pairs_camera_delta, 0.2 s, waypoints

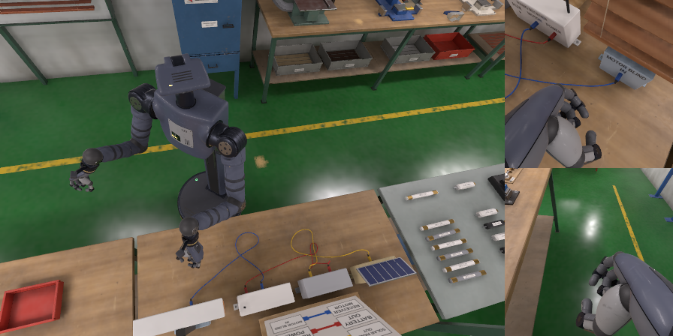R -782 109 1171, -1 82 57, -99 -10 13, 11, tips 17 29 106, 18 66 108, 6 44 74, -10 40 66, -22 39 60. L -290 408 1070, -64 59 49, -76 -59 -29, 11, tips 17 -29 107, 17 -65 107, 6 -44 74, -10 -40 66, -21 -39 60. Base. Camera 1310, 8 -48 -87

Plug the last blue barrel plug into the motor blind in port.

done
